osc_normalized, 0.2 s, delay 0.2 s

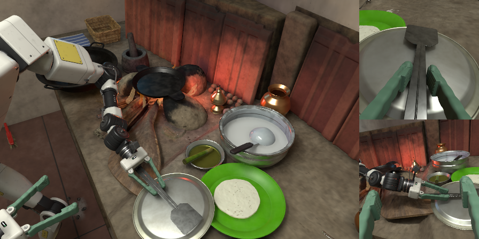R 458 -89 268, 40 92 -7, 92 -40 1, 124. L 654 136 65, 81 -46 -36, -53 -83 -15, 22. Camera 901 -438 941, -21 72 -66, 96 28 0

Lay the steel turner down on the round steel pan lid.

[0.000, 0.001, 0.000, 0.000, 0.000, 0.000, -1.00, -0.001, -0.004, -0.002, 0.000, 0.000, 0.000, 1.00]
